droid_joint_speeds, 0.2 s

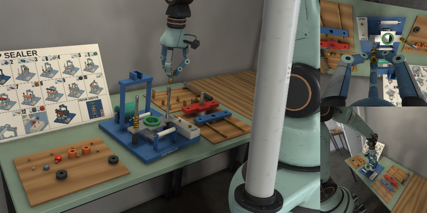R joints -4 9 113 0 50 -61, 408 28 249, 0 1 -100, 43 90 1, 13, tips 0 -15 146, 13 7 146, -12 6 146. Torso joints 280. Base. Camera -325 650 571, 71 -57 -43, -60 -80 7

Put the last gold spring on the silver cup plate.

[0.00, 0.04, 0.04, 0.00, -0.08, 0.00, 1.00, 0.000, 0.000, 0.000, 0.000, 0.000, 0.000, 0.000, 0.000, 0.000, 0.000, 0.000, 0.000, 0.00]
